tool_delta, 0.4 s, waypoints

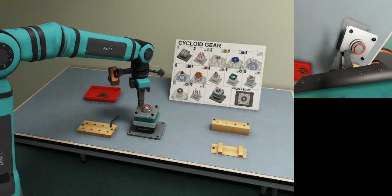R -30 639 1095, 0 100 -1, 28 -1 -96, 9. Camera 749, 0 49 87, 100 1 0

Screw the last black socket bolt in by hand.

R500500500501500609491
